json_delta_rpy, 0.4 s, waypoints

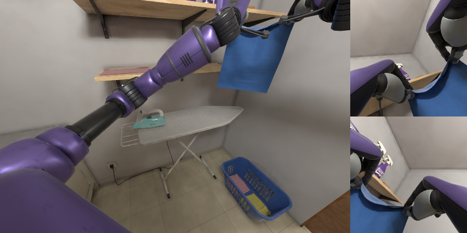R 991 -162 1573, 93 9 -36, 37 -2 93, 0, tips 25 70 219, 29 92 220, 11 79 110, -18 75 98, -39 73 89. L 998 58 1565, 96 -1 -29, -29 1 -96, 0, tips 25 -69 219, 29 -92 220, 11 -79 110, -18 -75 98, -39 -73 89. Camera 144 37 1453, 78 36 -51, 41 -91 -1

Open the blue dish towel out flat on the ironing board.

{"right": {"position": {"x": -54.5, "y": -13.6, "z": -71.3}, "rotation": {"roll": 0.2, "pitch": 4.6, "yaw": -9.2}, "thumb": {"thumb_x": 4.0, "thumb_y": 33.8, "thumb_z": -12.8}, "index": {"index_x": 6.0, "index_y": -32.4, "index_z": -13.6}, "middle": {"middle_x": 0.0, "middle_y": -0.3, "middle_z": 0.1}, "ring": {"ring_x": 0.4, "ring_y": 0.0, "ring_z": -0.4}, "little": {"little_x": 0.8, "little_y": -0.1, "little_z": 0.0}}, "left": {"position": {"x": 41.5, "y": -37.0, "z": -71.8}, "rotation": {"roll": -0.2, "pitch": 2.9, "yaw": -7.6}, "thumb": {"thumb_x": 4.1, "thumb_y": -35.2, "thumb_z": -13.0}, "index": {"index_x": 6.2, "index_y": 33.1, "index_z": -13.5}, "middle": {"middle_x": 0.0, "middle_y": 0.0, "middle_z": -0.1}, "ring": {"ring_x": 0.0, "ring_y": -0.1, "ring_z": 0.0}, "little": {"little_x": 1.1, "little_y": 0.5, "little_z": 0.0}}}
